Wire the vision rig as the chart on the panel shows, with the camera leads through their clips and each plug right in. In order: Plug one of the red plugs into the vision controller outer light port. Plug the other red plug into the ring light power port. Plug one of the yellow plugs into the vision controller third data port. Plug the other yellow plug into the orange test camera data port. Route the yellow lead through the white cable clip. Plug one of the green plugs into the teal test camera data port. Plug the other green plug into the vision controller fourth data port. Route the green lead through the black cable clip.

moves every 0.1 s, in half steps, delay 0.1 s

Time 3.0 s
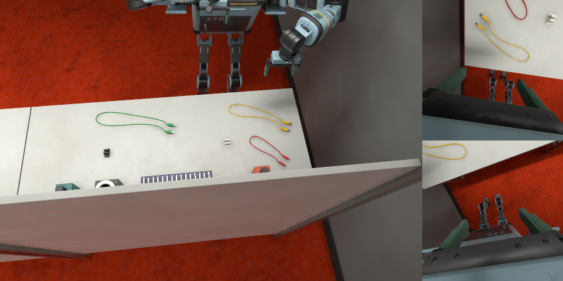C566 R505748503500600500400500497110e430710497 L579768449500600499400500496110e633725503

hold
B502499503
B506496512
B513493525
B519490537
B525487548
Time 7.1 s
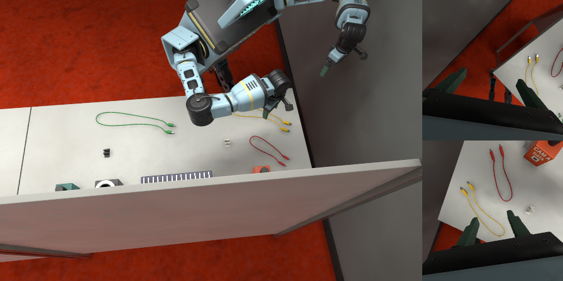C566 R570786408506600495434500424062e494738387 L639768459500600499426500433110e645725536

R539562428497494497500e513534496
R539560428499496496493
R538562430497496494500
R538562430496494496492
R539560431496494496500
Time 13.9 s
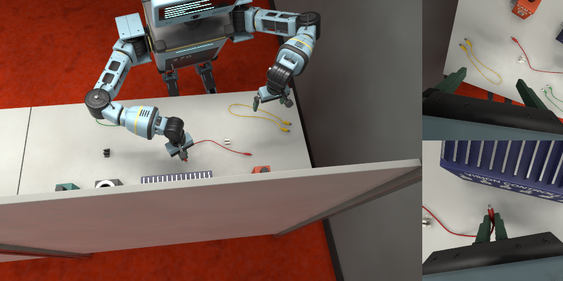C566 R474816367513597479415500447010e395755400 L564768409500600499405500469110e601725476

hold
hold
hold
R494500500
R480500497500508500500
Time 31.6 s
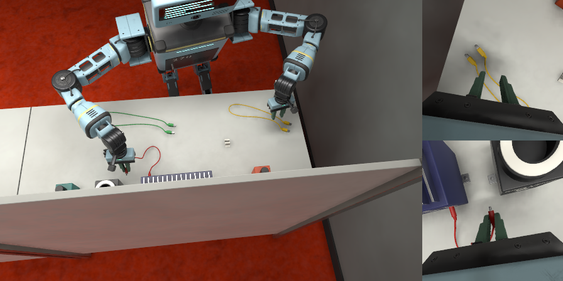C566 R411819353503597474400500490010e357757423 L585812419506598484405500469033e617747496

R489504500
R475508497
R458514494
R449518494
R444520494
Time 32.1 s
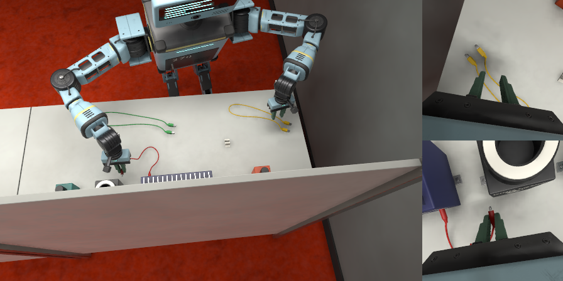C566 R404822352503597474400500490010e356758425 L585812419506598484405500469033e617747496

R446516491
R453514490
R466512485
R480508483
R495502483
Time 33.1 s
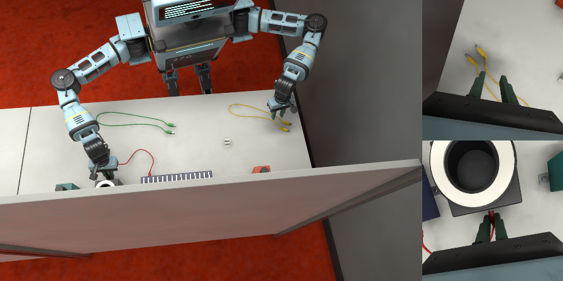C566 R392825346503597475401500490010e355760427 L585812420506598483405500469033e617747496

R499504493
hold
hold
R500504489
R500502486
R502502482
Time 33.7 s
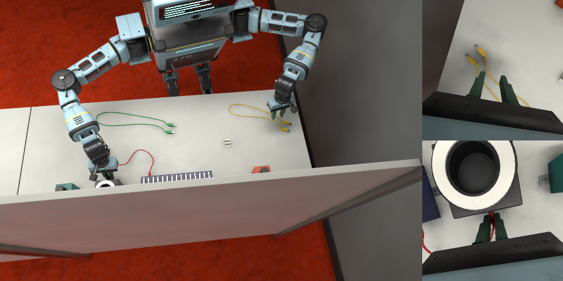C566 R392825345503597475401500489010e355760426 L585812420506598483405500469033e617747496

R502502479
hold
R500502486
hold
hold
R499502496
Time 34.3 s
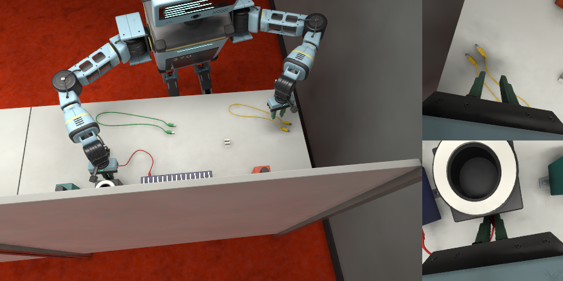C566 R392825344503597476401500489010e356760425 L585812420506598483405500469033e617747496

R499502504
hold
hold
hold
R500502503503500500514
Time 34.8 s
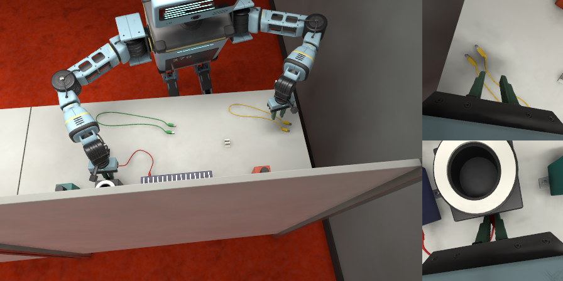C566 R392825344503596474401500489010e355760426 L585812419506598484405500469033e617747496

hold
R500500503500500500500
hold
hold
hold
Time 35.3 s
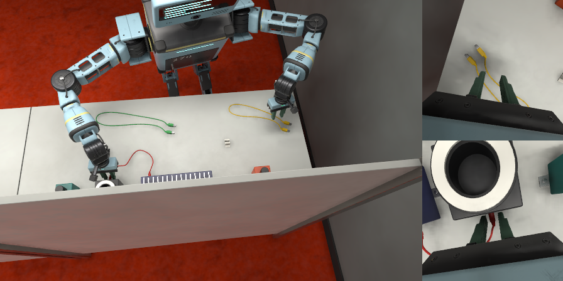C566 R392826345503597474401500490024e355760426 L585812419506598484405500469033e617747496

R500490503 L511504494501486501500
R498480507 L526510486506470503497
R498468513 L540514481510454504500
R497462517e489484514 L548518475510440504500
R495458524503496500500 L553520474510434507500
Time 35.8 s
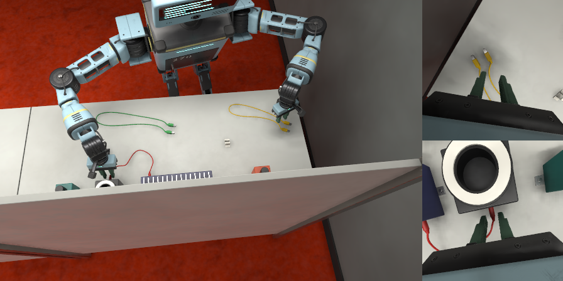C566 R392820347503597474401500490024e354759428 L592814416506599490417500445030e617747493

R494460531504492501500 L553520474508434509497
R490472544507484502500 L548530475507438510500
R489482552510476502500 L543534475506446509500e489512472
R489492549510476502500 L528534483503464506500
R491498537507482502500 L514530492501482501500
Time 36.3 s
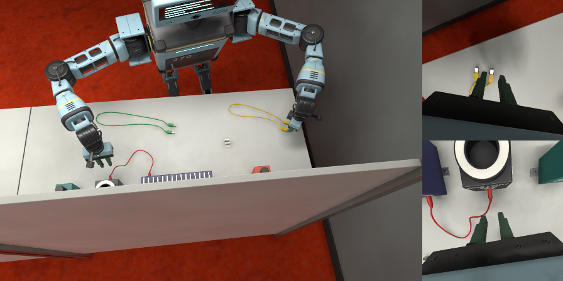C566 R390813358505598481403500476024e349757434 L605822409500600500460500408027e614750484

R494498520504490501500 L506520497
hold
L500500500499500499500
L500500500
hold
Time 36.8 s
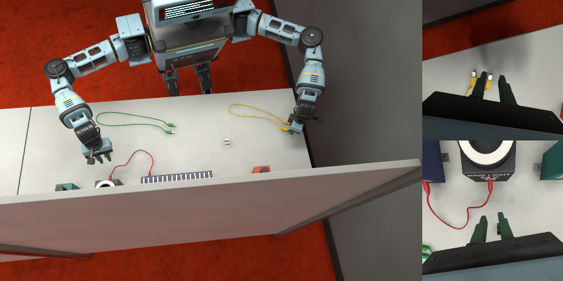C566 R389812362506598484405500469024e347757437 L606825408500600500465500406027e613752483

L500502500
L497510503
L494520506500498500500
L496528507500496500500
L496532504
L497528503
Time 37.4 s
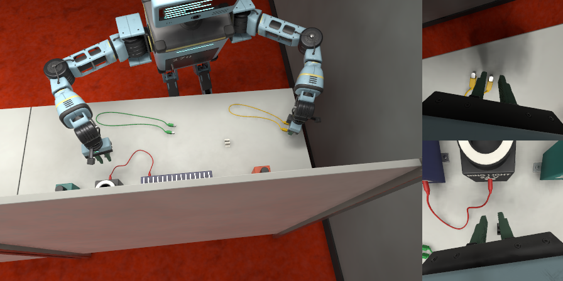C566 R389812362506598484405500469024e347757437 L605829409501600500466500406027e613754483

L499524501
L500516500
L500516500
hold
hold
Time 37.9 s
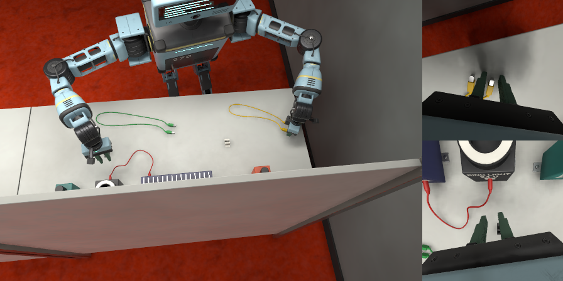C566 R389812362506598483405500469024e347757437 L605833410500600499466500406026e613755483

L500510500
L499506501
L499504501
L497504500501500501474
hold
L499504501
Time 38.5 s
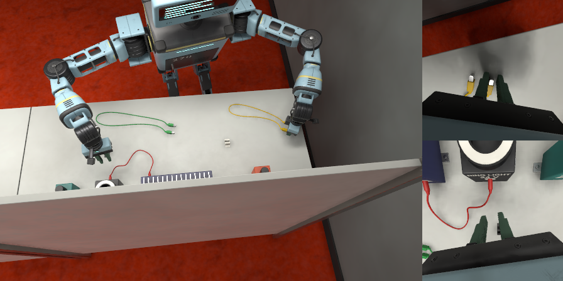C566 R389812362506598484405500469024e347757437 L604833410500600500466500406011e613755483

hold
hold
hold
R521500507501500496500 L500490503
R546500516500500492500 L500474503
R575498525500500486500 L496454499497502500500
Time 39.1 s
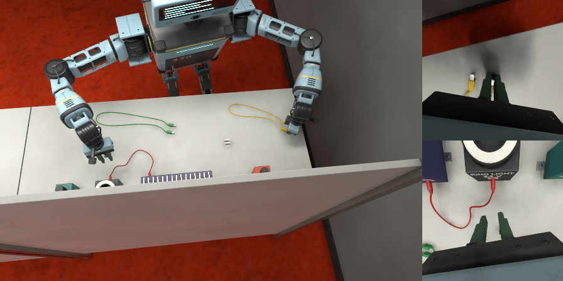C566 R392812363508598484405503469024e347757437 L604832410500600500466500406007e613755483

R593498532502500482500 L487444496496504501500
R601498535503500480500e509492486 L466450491493510504500e501476507
R599498535503500480503 L446466485487518507500e501484507
R600496534502500479500 L435482482483522508500e501494504
R601496535503500480500 L430492482481524510500e501498504
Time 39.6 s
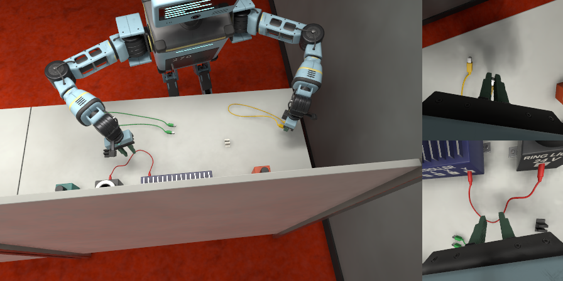C566 R418811371524596485407519470027e349756434 L595820407496600492457491410007e614750485

R603496537503502480500 L427496482483524511500e500502500
R603496537502502479500 L427498482483524511500
R599496535502500479500 L428498484483524514500
R600496534502500479500 L425496483483524514500
R600496534503502480500 L427498485483524514500
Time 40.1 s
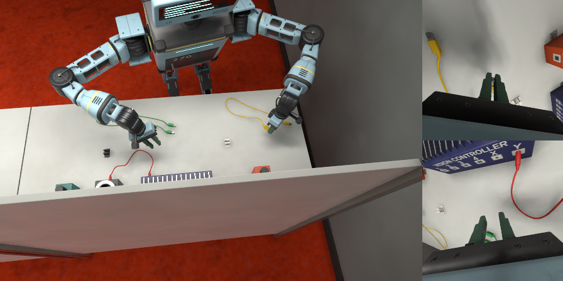C566 R446810381542590486411537471027e355756426 L575819403482596478440472425007e614751485

R600494534505502479503 L427496485484524515500
R601494535502502479500e543502461 L425496483486524517500
R600496537502502479500e546502461 L425496483486524517500e492510483
R599494535503502480500e549508461 L428496486487524515500
R599494535503502480500e558512460 L425494486488524517500
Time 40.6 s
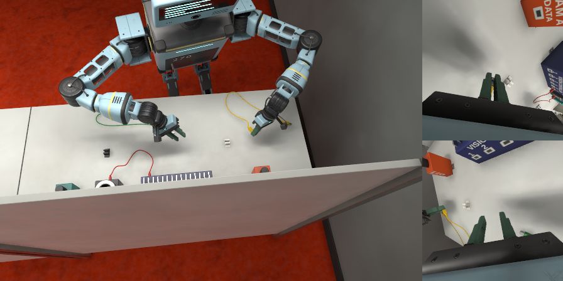C566 R474809390558581487419554475030e366758416 L555818398463588471430453446007e612755481

R599496535503502480500e560516461 L425496486488524520500
R600496534502502479500e563522464 L425496486488524520500
R596498529502502482500e565526467 L427496488490524518500
R587504524503502483500e565530473 L427496488491524520500
R575516514502502487500e563530478 L427504488493522518500
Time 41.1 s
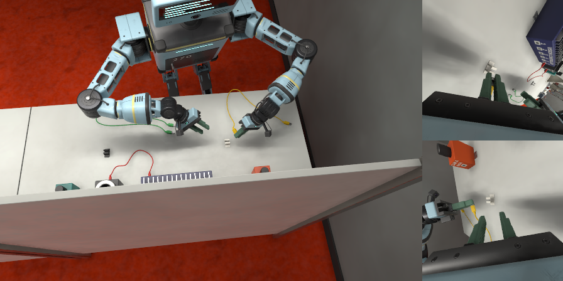C566 R501808399571570488430567478030e383762405 L534817395442577474429437468007e608761474

R562524506e554532484 L431510486494518514500
R544528499500500497500e541526491 L449516491497510508500
R527522496 L469518494499504504500
R513512499 L484512496
R504504501
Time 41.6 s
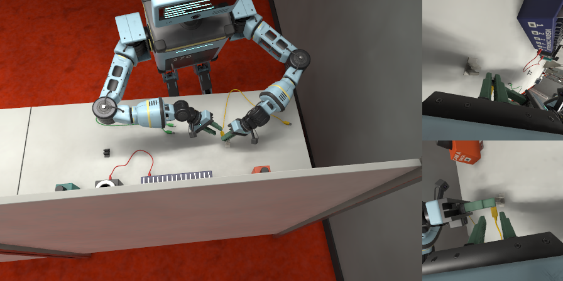C566 R514814400574566488433571478030e397769401 L520820392432571479433429478007e601768466

hold
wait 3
R503508500
R507518499
R514526497
R517526497
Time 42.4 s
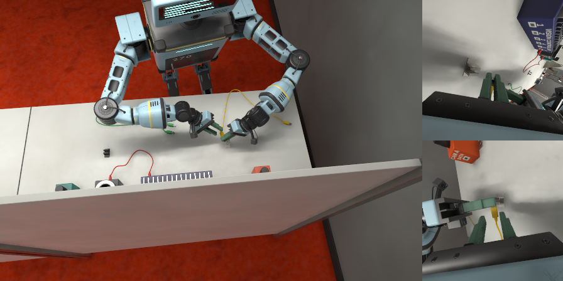C566 R515816400574566488433571478030e398771401 L520820392433571479433429478007e601769466

R516522499
R511512497500502500500
R507506499
R503502500
hold
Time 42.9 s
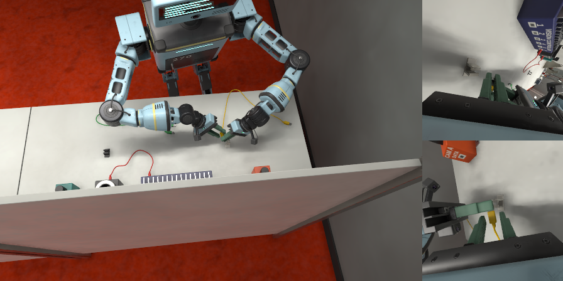C566 R518821399574566488433571479030e402775401 L520820392433571479433429478007e601769466

R500500500500500500469
hold
hold
hold
hold
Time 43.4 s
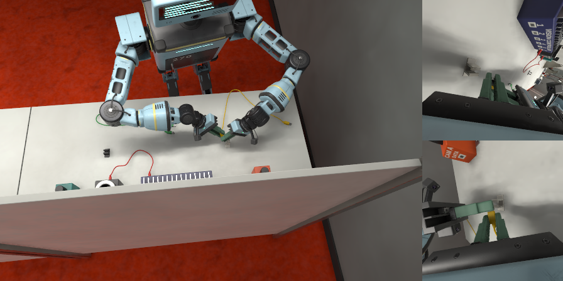C566 R519821399574566488433571479014e402775401 L520820392433571479433429478007e601769466

hold
L500500500500500500519
hold
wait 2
L506494503
L514486506
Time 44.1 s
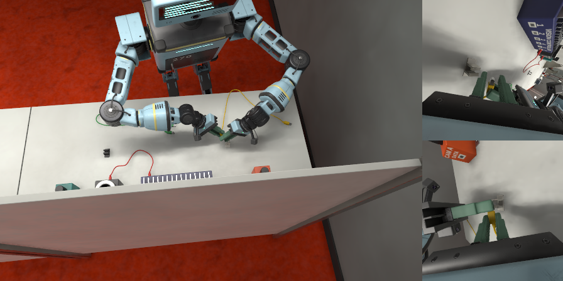C566 R519821399574566488433571479014e402775401 L520820392433571479433429478026e601769466

R499500499500500503500 L525476509500500497500
R493498493498502507500 L538466513502498493500
R485496484494504514500 L546468519502498487500
R473496473493506524500 L548478520503498477500
R466494466491508531500 L541490522503496472500
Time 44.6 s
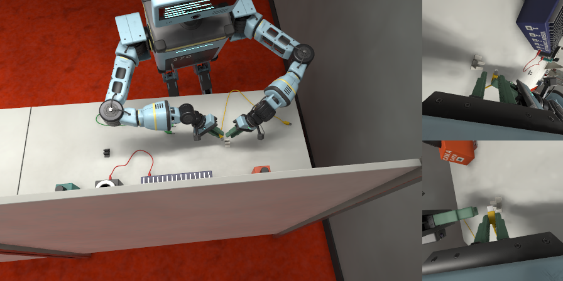C566 R517821397570570485428567479014e402772400 L528814395437574478429433477026e606764471

R464490463491510534500 L534496520505496470500
R462490464490510535500 L532500519506498469500
R464492463490510535500 L531500517505498470500e494462494
R462492461492510535500e527452496 L532502519503498469500e496460496
R462490461494510537500 L532500519503498469500
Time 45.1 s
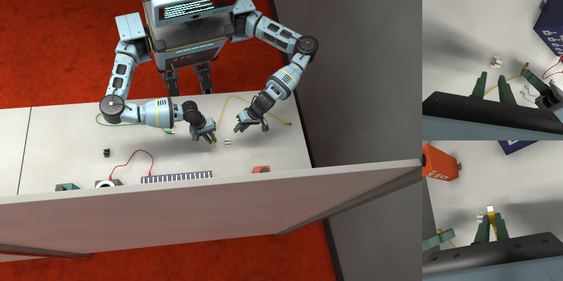C566 R507818387543586473410539481014e407760398 L538812401460590480414456473026e607753472

R460488456492510535500 L531498517503498469500
R458494451494510534500 L531500517503498469500
R460500439495508530500 L531500517503498469500
R464508429497506525500 L532500519503498469500
R471512430498504516500 L529500516505498473500
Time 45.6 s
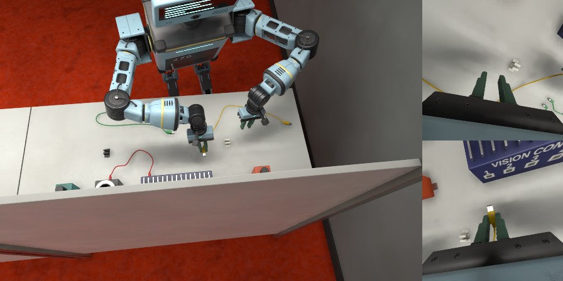C566 R495817374511593466401507488014e414751398 L547812406489598482406484470026e605745471

R482512445497502506500 L521498513503500480500
R491510465 L513498507502500487500
R497504486 L506498503500500494500
R500502497500500500500
hold
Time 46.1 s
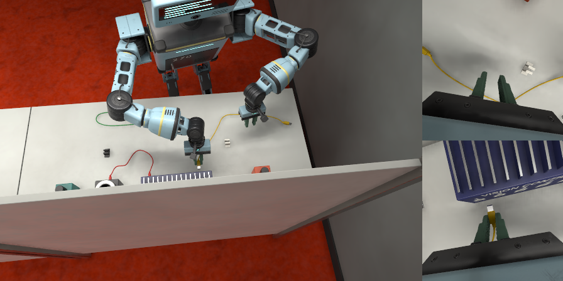C566 R491819362504593465401500490014e415753398 L552812408505598483405500469026e603741470

hold
R489504500
R475508497
R460514494
R449516491
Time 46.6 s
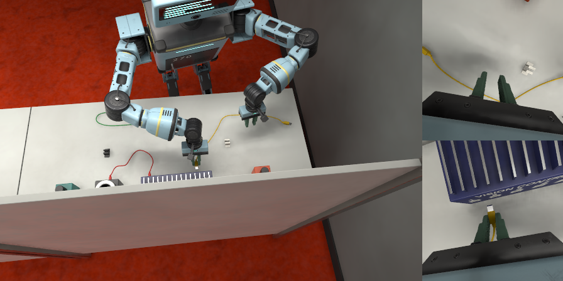C566 R487821361504593465401500490014e413753398 L552812408505598483405500469026e603741470

R444518491
R446518491
R456516487
R468512484
R483506483
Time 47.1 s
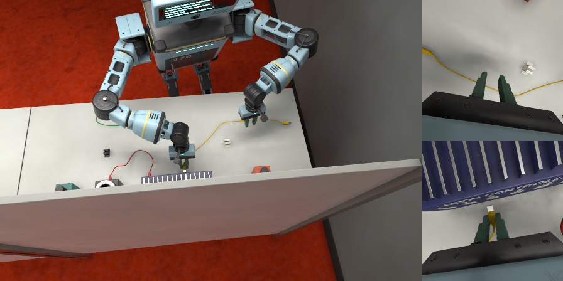C566 R474825358504594465401500490014e401755399 L552812408505598483405500469026e603741470

R495502483
R500500483
R502500484
R502500487
R500500486
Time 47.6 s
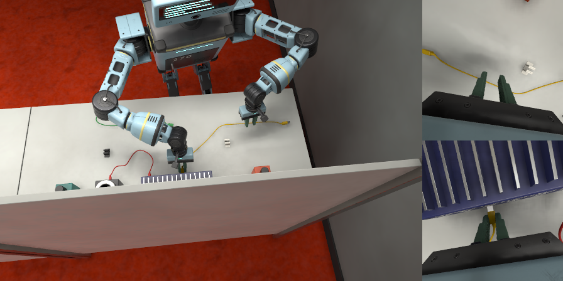C566 R473825354504594465401500490014e400756399 L552812409505598483405500469026e603741470

hold
hold
hold
R500502489
R500502480
R502502476
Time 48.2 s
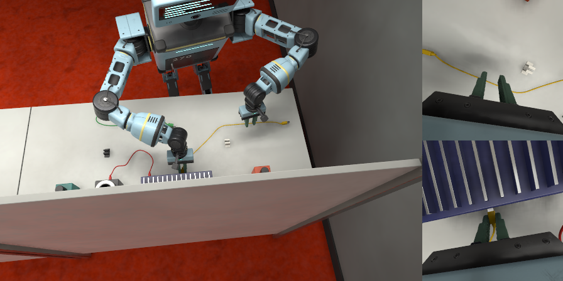C566 R473825353504594465401500490014e401756399 L552812409505598483405500469026e603741470

R500502472e510494499
hold
hold
hold
hold
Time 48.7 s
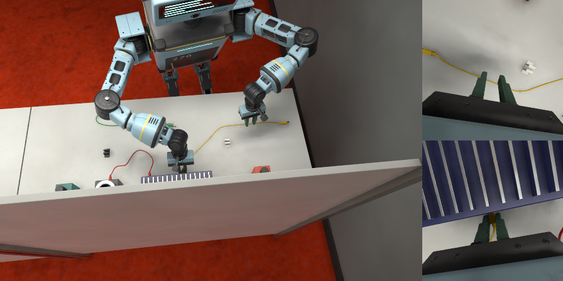C566 R473825352503594467401500490014e402755399 L552812409505598483405500469026e603741470

R500502486
R500502492
R499502499
R497502503
R499502504
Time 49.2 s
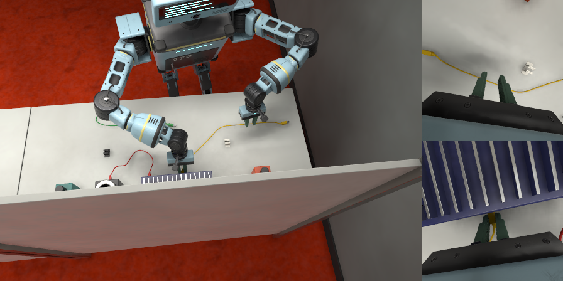C566 R473825352504594465401500490014e402755399 L552812408505598483405500469026e603741470

hold
hold
R499502504500500500514
hold
hold
hold
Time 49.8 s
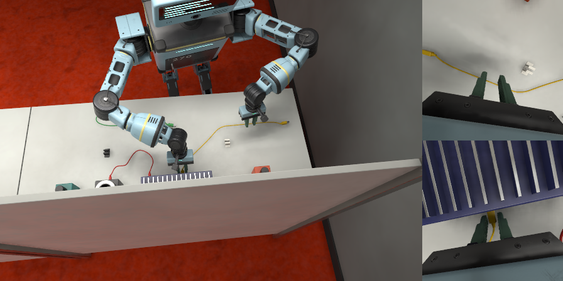C566 R473826352504593464401500490028e401755399 L552812408505598483405500469026e603741470

hold
hold
R500488506
R500476511
R498464518
R494456525
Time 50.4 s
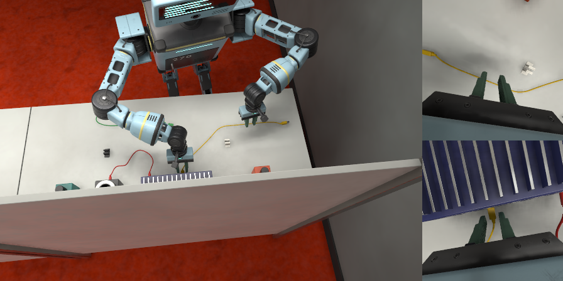C566 R472822354504593464401500490028e400754399 L552812408505598483405500469026e603741470

R492454535
R490462544
R488478542
R490490535
R494498520
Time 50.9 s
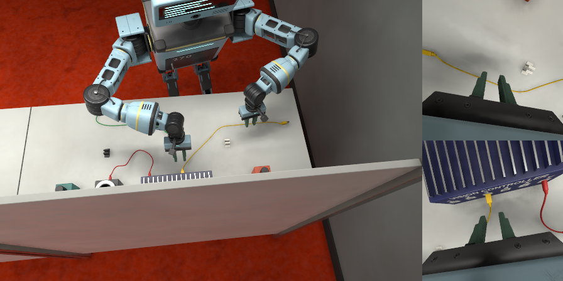C566 R470813364504593464401501490028e394749401 L552812409505598483405500469026e603741470

hold
R500500500
hold
B500501501
B501502509
B502504523
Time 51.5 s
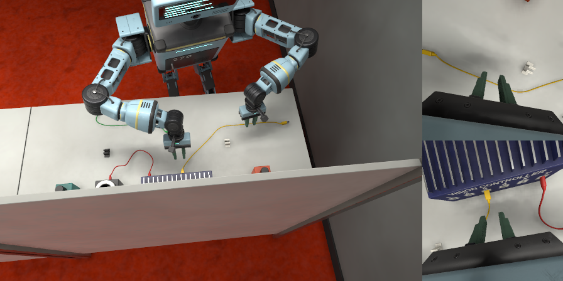C566 R470812366504593464401501489028e393749402 L552812409505598483405500469026e603741470

B503507539
B504510552
L501500501500500500500 B504511562
L501500501 B504512566
B504512567
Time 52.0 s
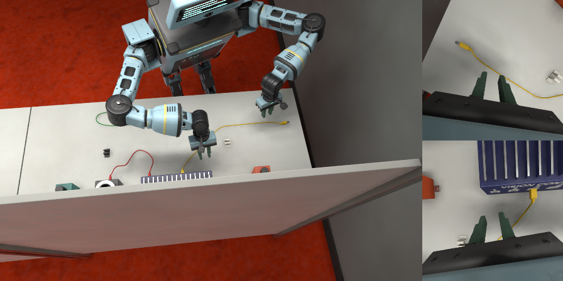C566 R503812368511593466404500471028e417749390 L576812425508598485412500452026e613741491

B504512564
B504510557
B503508545
B502505531
B501503515
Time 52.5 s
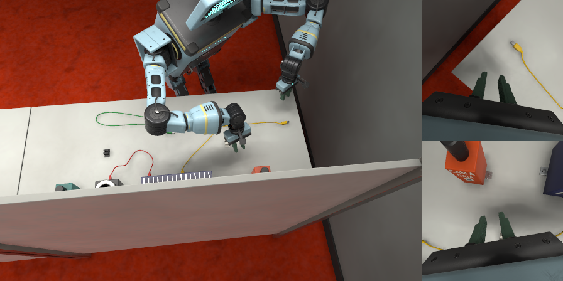C566 R539812377517593469412500452028e453749381 L598812449511598486424500435026e621741523

hold
hold
hold
hold
hold
